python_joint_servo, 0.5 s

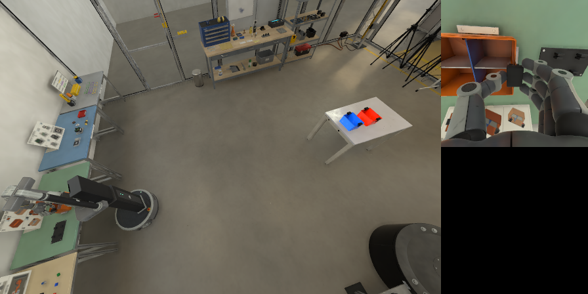R joints 41 29 10 112 -13 46 -112, 487 -249 932, 2 7 -100, 35 93 7, 29, tips 0 -27 175, 30 23 178, 0 26 178, -30 23 178. Torso joints 786. Base. Camera -1052 1201 2584, -24 -44 -86, -79 60 -9
arm.servo_j([0.708, 0.511, 0.170, 1.962, -0.230, 0.803, -1.962])
arm.gripper.move(0.029)
arm.move_thumb(0.000, -0.027, 0.175)
arm.move_index(0.030, 0.023, 0.178)
arm.move_middle(0.000, 0.026, 0.178)
arm.move_ring(-0.030, 0.023, 0.178)
torso.move(0.786)
base.move(0.000, 0.000, 0.000)

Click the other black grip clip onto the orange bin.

arm.servo_j([0.712, 0.453, 0.169, 1.942, -0.248, 0.901, -1.975])
arm.gripper.move(0.060)
arm.move_thumb(0.000, -0.047, 0.176)
arm.move_index(0.030, 0.046, 0.178)
arm.move_middle(0.000, 0.044, 0.178)
arm.move_ring(-0.030, 0.045, 0.178)
